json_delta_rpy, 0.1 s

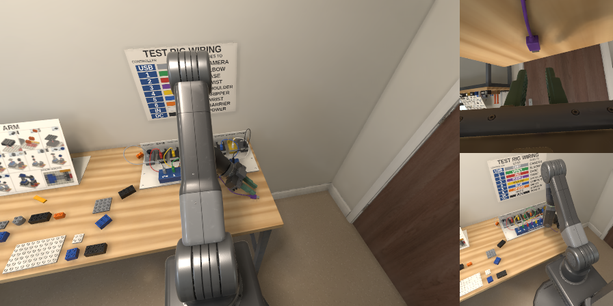R 383 -216 58, -36 -70 -62, 89 -46 0, 25. Base. Head -12 44. Camera -88 -17 755, 70 -15 -70, -21 -98 0

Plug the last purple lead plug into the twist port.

{"arm": {"position": {"x": 0.3, "y": 1.1, "z": -9.1}, "rotation": {"roll": 0.0, "pitch": 0.0, "yaw": 1.5}}}
